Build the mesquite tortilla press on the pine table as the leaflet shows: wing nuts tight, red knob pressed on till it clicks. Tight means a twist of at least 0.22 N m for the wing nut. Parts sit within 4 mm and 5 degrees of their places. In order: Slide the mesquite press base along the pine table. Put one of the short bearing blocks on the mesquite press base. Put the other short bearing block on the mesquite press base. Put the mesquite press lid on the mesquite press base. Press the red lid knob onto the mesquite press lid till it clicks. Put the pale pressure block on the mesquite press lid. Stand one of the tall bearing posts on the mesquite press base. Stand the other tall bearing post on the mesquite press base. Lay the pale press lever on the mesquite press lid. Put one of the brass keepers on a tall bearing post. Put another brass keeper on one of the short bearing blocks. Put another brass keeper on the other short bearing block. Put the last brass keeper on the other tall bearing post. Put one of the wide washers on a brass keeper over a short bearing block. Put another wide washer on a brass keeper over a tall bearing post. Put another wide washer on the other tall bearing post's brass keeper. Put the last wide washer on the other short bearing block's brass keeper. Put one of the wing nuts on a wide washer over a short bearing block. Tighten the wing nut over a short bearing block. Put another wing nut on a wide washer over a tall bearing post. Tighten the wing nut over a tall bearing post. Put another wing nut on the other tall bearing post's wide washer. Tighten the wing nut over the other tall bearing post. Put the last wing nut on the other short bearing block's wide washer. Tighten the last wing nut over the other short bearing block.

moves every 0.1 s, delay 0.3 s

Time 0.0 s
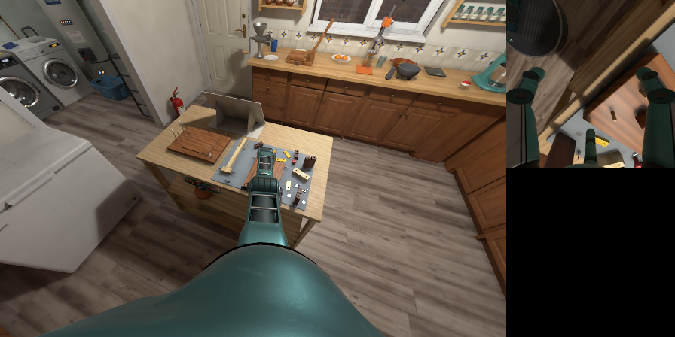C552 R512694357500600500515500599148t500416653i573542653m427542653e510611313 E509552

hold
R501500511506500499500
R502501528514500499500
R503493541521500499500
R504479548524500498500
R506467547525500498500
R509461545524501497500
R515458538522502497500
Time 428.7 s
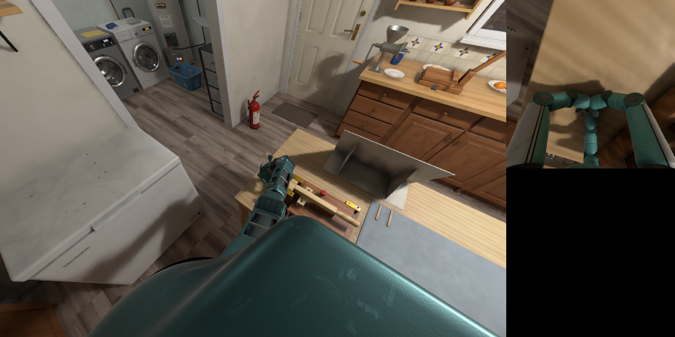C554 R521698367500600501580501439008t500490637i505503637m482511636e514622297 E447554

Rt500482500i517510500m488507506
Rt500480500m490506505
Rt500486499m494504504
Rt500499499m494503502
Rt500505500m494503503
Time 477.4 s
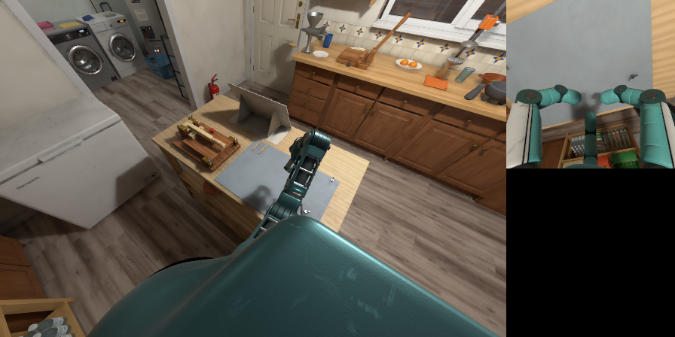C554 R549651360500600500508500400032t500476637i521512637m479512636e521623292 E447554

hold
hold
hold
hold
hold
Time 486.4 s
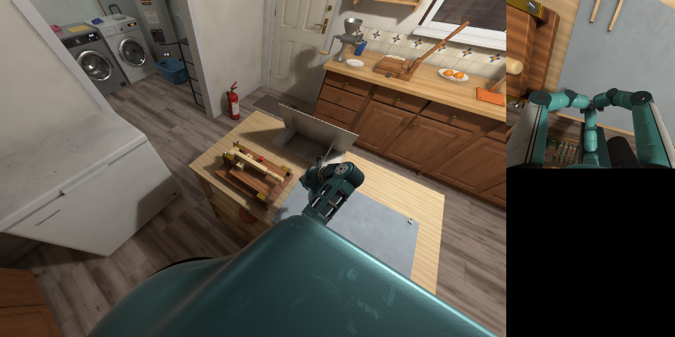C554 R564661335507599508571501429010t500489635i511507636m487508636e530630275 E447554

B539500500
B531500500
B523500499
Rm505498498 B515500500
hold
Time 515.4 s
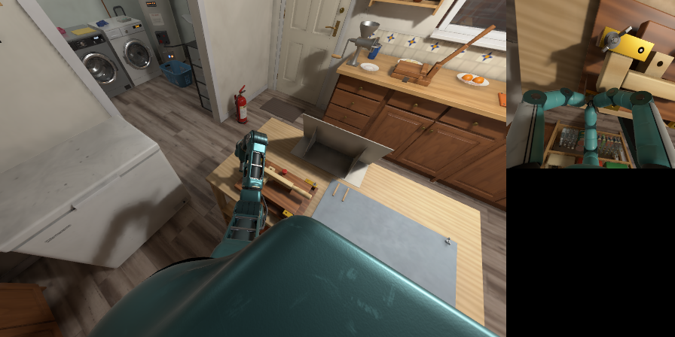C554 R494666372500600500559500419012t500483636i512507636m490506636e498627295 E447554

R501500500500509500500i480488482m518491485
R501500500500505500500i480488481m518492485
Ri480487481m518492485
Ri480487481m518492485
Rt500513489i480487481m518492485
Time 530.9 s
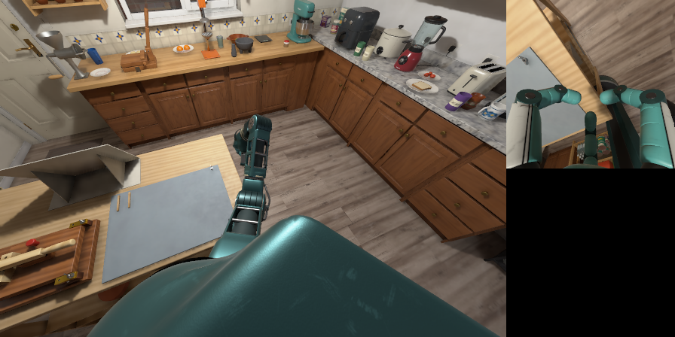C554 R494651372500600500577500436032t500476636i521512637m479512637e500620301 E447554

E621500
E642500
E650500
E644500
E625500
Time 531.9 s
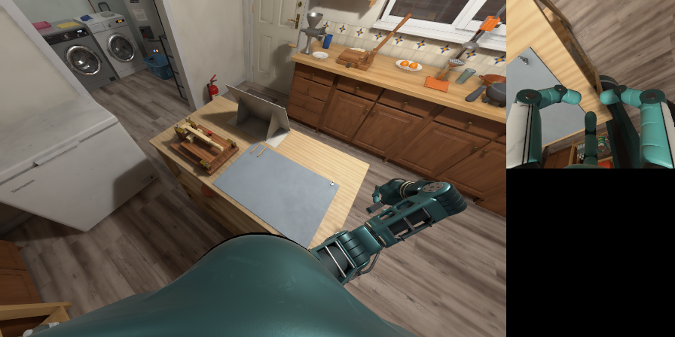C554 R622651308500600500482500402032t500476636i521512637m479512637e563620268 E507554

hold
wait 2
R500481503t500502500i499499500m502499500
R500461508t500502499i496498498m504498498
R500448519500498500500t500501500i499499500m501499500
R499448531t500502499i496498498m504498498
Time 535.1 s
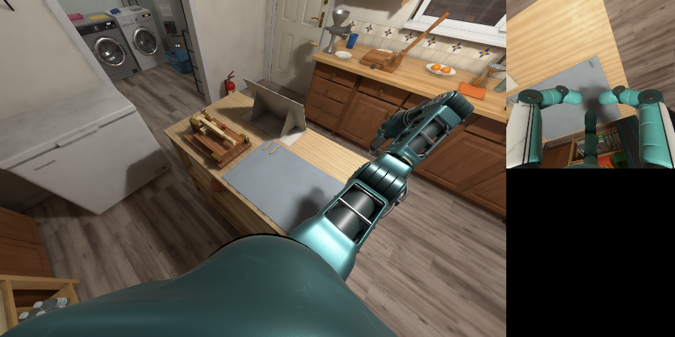C554 R619619354500600500488500401028t500477637i519511636m481511637e569582297 E511554

R500519500e500519500
R500518500e500518500
R500517500e500518500
R499519500e500519500
R499518500e500518500
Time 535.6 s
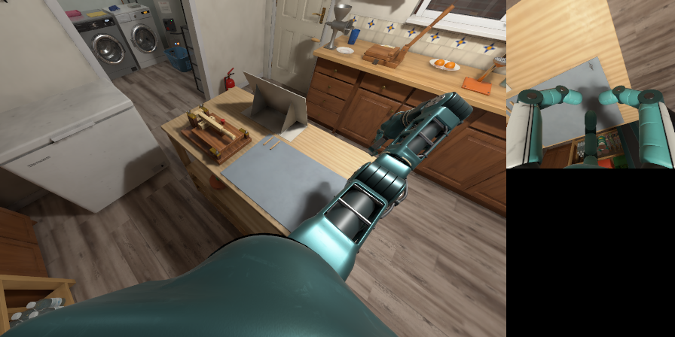C554 R619619354500600500488500401028t500477637i519511636m481511637e569582297 E511554

R500514500e501515500
R500515500e501516500
R500518500e501518500
R500520500e500520500
R500520500e501520500
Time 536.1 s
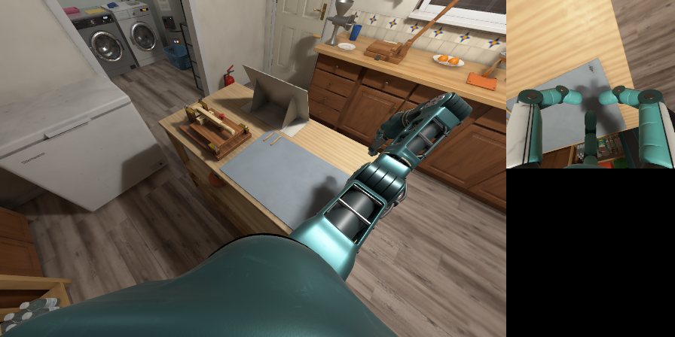C554 R619619354500600500488500401028t500477637i519511636m481511637e569582297 E511554

R500520500e500520500
R500520500e500520500
R500520500e500520500
R500519500e500519500
R499518500e501519500
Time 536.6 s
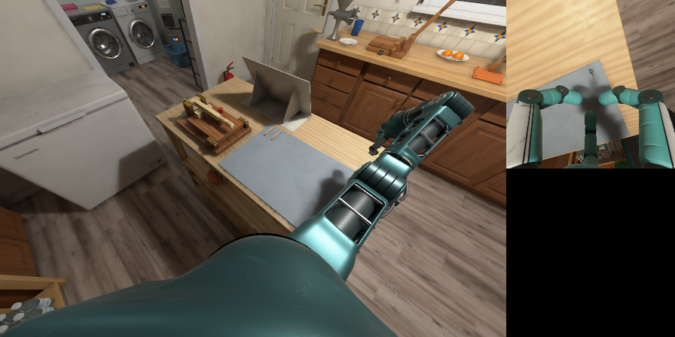C554 R619619354500600500488500401028t500477637i519511637m481511637e569582297 E511554

R499519500e501520500
R500520500e500520500
R500520500e501519500
R500519500e501519500
R500519500e501520500
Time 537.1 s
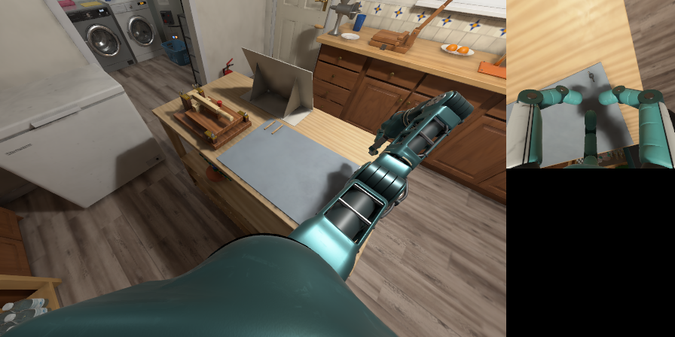C554 R619619354500600500488500401028t500477637i519511637m481511637e569582297 E511554

R500517500e501519500
R500514500e501516500
R500509500e501510500
hold
hold
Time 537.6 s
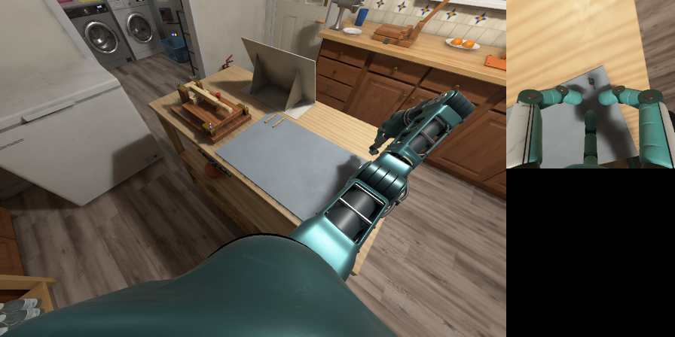C554 R619618354500600500488500401028t500477637i519511637m481511637e569581297 E511554

hold
hold
R500517499
R500532499
R500539499500500501500
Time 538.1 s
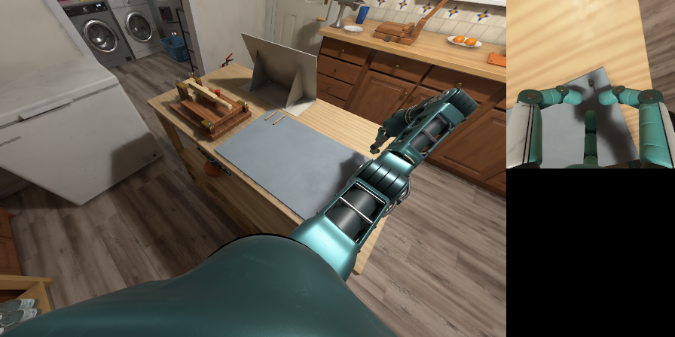C554 R619617354500600500488500401028t500477637i519511636m481511637e569581297 E511554

R500534500
R500526500
R500516500
R500507500
hold
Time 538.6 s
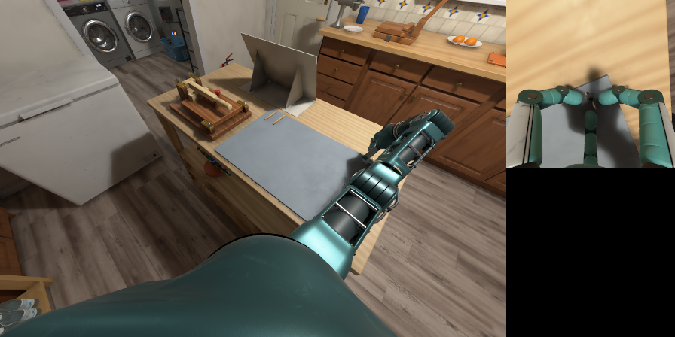C554 R619632354499600500488500401028t500477637i519511637m481511637e568587295 E511554

hold
Rt500505500i496498500m504498500
hold
Rt500505500i496498500m504498500
Rt500504500i496498500m504498500
Rt500503500i496498500m504498500
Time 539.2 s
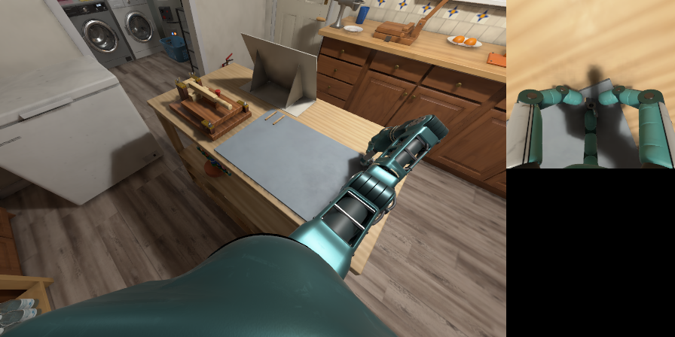C554 R619634354500600500488500401027t500479636i519511636m481511636e568589295 E511554

Rt500503500i496498500m504498500
Rt500504500i500500501m504498500
Rt500499500m504498500
Rm504498500
Rm504497500
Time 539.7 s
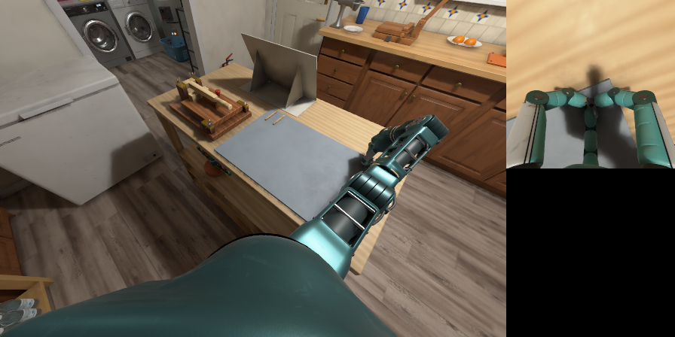C554 R619634354500600500488500401014t500485636i513508636m487508636e568589295 E511554

Rt500502499i498499499m501499499
Rt500505498i495497497m503498497
hold
hold
R499500500
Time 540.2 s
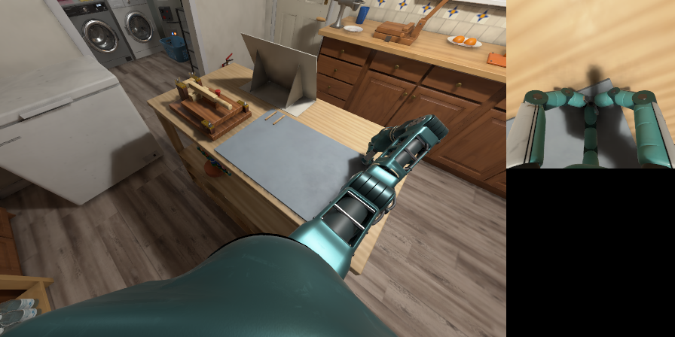C554 R619634354500600500488500401011t500485636i514508636m491505636e568589295 E511554

R499496500
R499488500
R500477500
R500470500
R500468500
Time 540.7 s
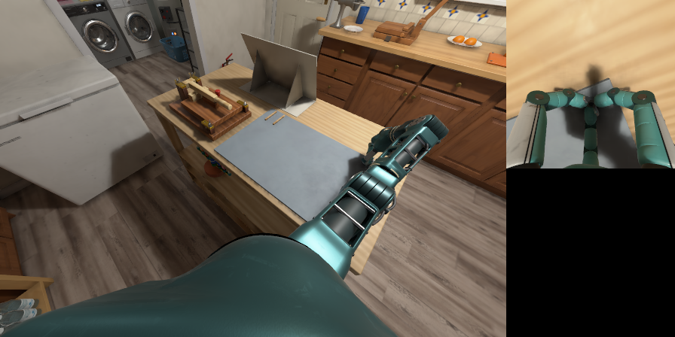C554 R619634354499600500488500401009t500486636i513507636m491505635e568589295 E511554

R500474500
R500486500
R500497500
hold
hold
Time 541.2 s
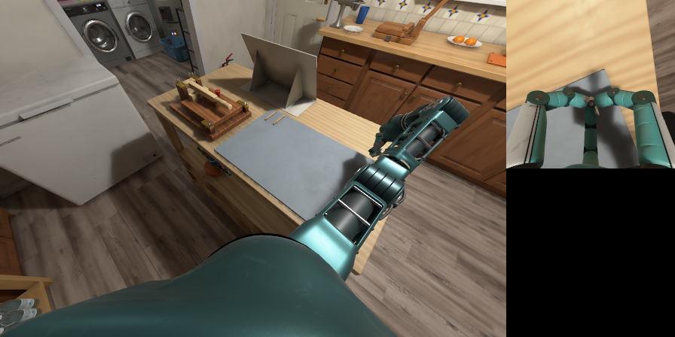C554 R619620354500600500488500401009t500486636i513507636m491505635e569583296 E511554

R500498500
R500494500i495498497m502500499e500494500
R500487500e500487500
R500481500e500481500
R499476500e500478500
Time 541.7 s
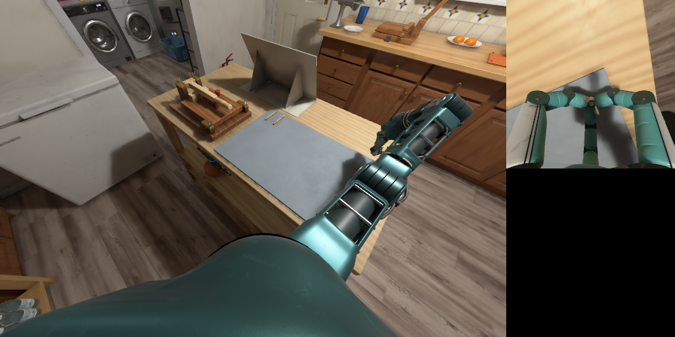C554 R619620354500600500488500401009t500486636i513507636m491505635e569582296 E511554

R499472500e500475501
R500474500e500476500
R500478500e500478500
R500480500e500479500
R500480500e500480500
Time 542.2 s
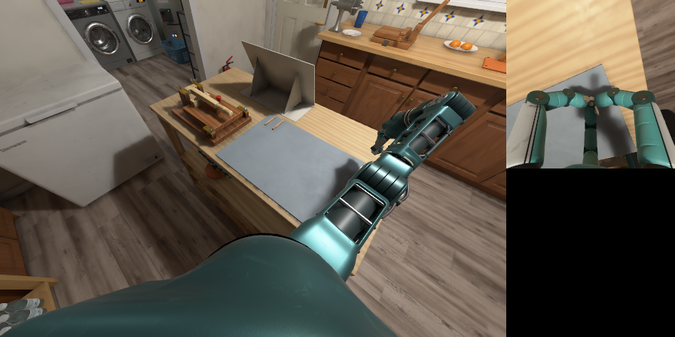C554 R619618354500600500488500401009t500486636i513507636m491505635e569581297 E511554

R500481500e500481500
R500482499e500482500
R500482500e500481500
R500481500i495498497m502500499e500481500
R499481500i495499497m502500499e500481500
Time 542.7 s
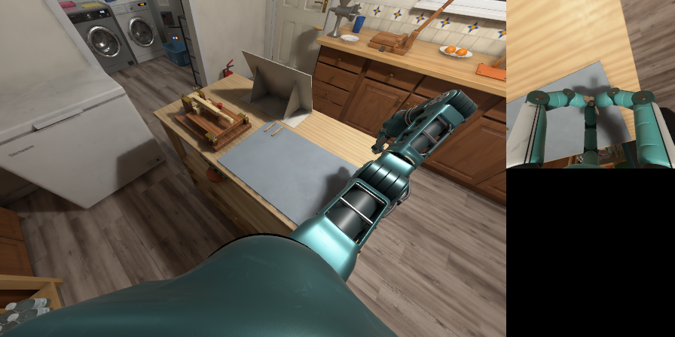C554 R619617354500600500488500401009t500486636i513507636m491505635e569581297 E511554

R499479500i495499497m502500500e500480500
R500479500i495499497m502500500e500479500
R500481500i495499497m502500499e500481500
R500487500i495499497m502500499e499484499
R500494500i495499497m502500499
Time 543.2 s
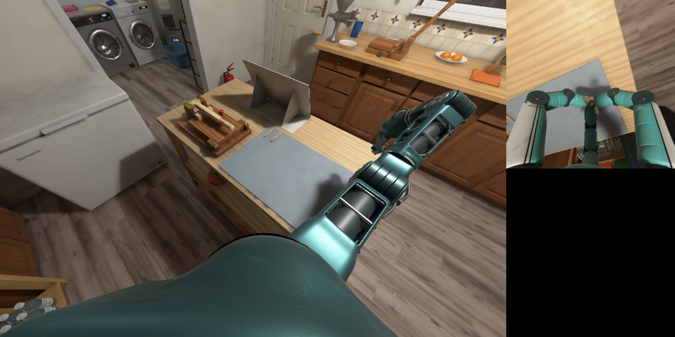C554 R619618354499600500488500401009t500486636i513507636m491505636e569581297 E511554

Ri495499497m502500499
R500500500i495499497m502500499
Ri494499497m502500499
Ri494499497m502500499
Ri494499497m502500499
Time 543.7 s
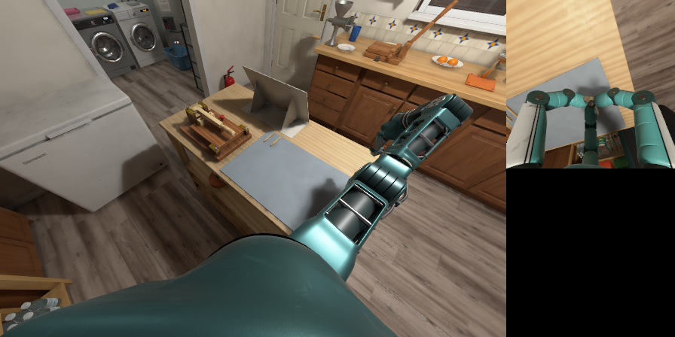C554 R619620354499600500488500401009t500486636i513507636m491505636e569582296 E511554

Ri494499497m502500499 B500500503
Ri494499497m502500499 B500500511
Ri494499497m502500499 B500500522
R498500501i494499497m502500499 B500500533
Ri494499497m502500499 B500500542
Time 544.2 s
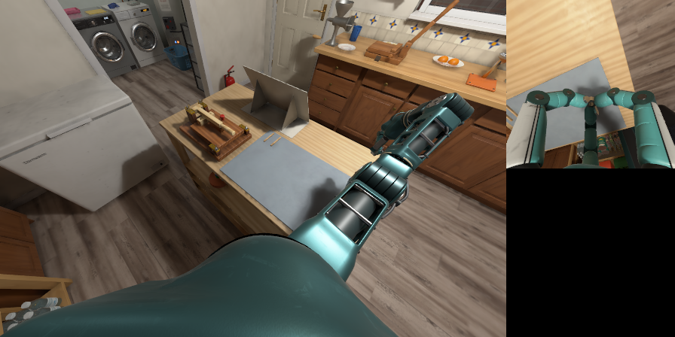C554 R619619354499600500488500401009t500486636i513507636m491505636e569582296 E511554

Ri494499497m502500499 B500500551
R499499501i494499497m502500499 B500500558
Ri494499497m502500499 B500500565
R499499501500499500500i494499497m503500499 B500500571
Ri494499497m503500499 B500500577
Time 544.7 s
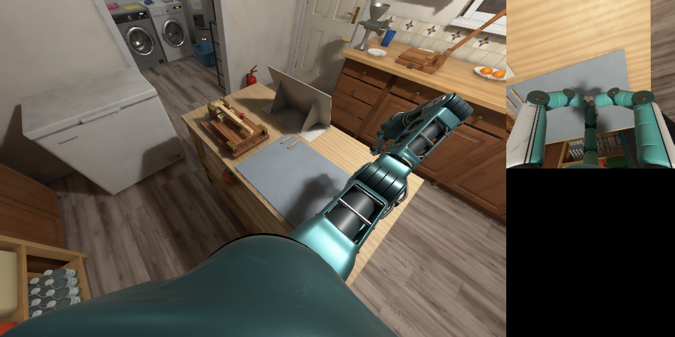C554 R619620354499600500488500401009t500486636i513507636m491505636e570582295 E511554

Ri494499497m503500499 B500500580
Ri494499497m502500499 B500500582
Ri494499497m502500499 B500500585
Ri494499497m502500499 B500500586
Ri494499497m503500499 B500500585
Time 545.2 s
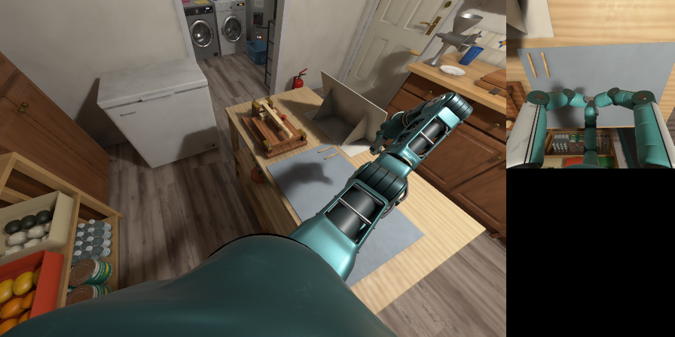C554 R619619355499600500489500401009t500486636i513507636m491505636e571582295 E511554

Ri494499497m503500499 B500500582
Ri494499497m503500499 B500500579
Ri494499497m502500498 B500500574
Ri494499497m502500498 B500500568
Ri494499497m502500499 B500500561
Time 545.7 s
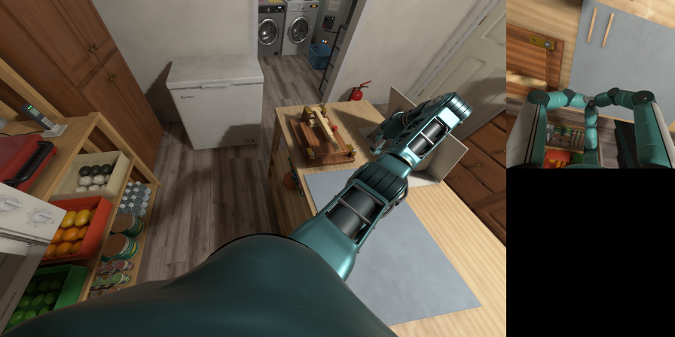C554 R619619355499600500489500401009t500486636i513507636m491505636e571582295 E511554

Ri494499497m502500499 B500500555
R501500499i494499497m502500499 B500500546
Ri494499497m503500499 B500500537
Ri494499497m503500499 B500500527
R501499499i494499497m503500499 B500500517
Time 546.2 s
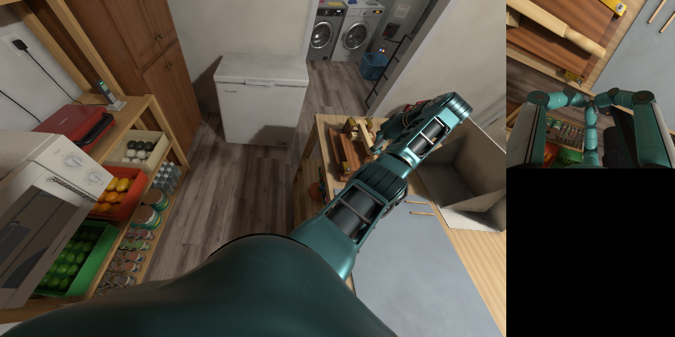C554 R619619355499600500489500401009t500486636i513507636m491505636e570582295 E511554

R501500498500501500500i494499497m502500499
R501500498i494499497m502500499 B505500501
Ri494499497m502500499 B514500499
Ri494499497m502500499 B525500500
Ri494499497m502500499 B535500500
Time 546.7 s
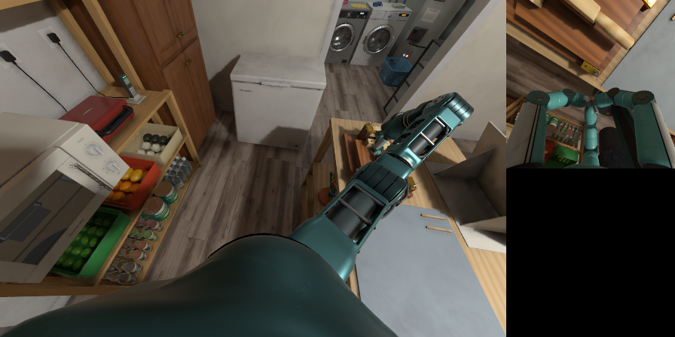C554 R619619354500600500488500401009t500486636i513507636m491505636e569582296 E511554

Ri494499497m502500499 B545500500
Ri494499497m502500499 B553500499
Ri494499497m503500499 B559500499
Ri494499497m503500499 B564500500
Ri494499497m503500499 B568500500
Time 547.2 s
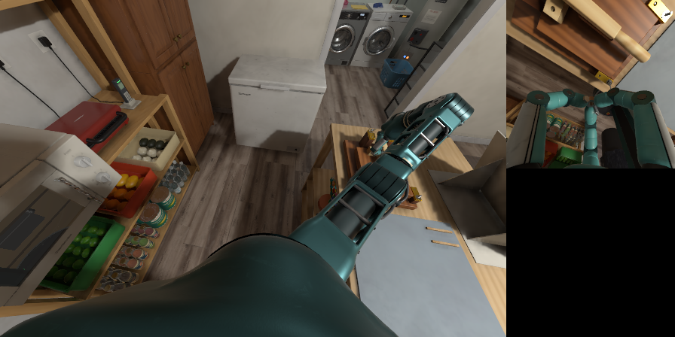C554 R619619354499600500488500401009t500486636i513507636m491505636e569582294 E511554

R500500501i494499497m502500499 B572500500
Ri494499497m502500498 B572500500
Ri494499497m503500498 B571500500
Ri494499497m503500499 B568500500
Ri494499497m502501499 B563500499
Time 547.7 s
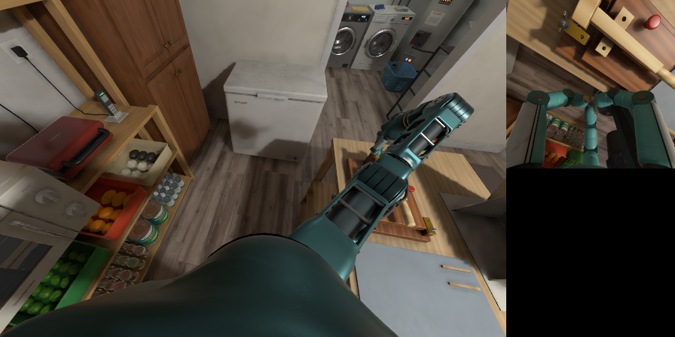C554 R619619354499600500488500401009t500486636i513507636m491505636e568582293 E511554

Ri494499497m502501499 B557500500
Ri494499497m503500499 B551500500
Ri494499497m503500499 B543500500
Ri494499497m503500499 B533500500
Ri494499497m503500499 B523500500
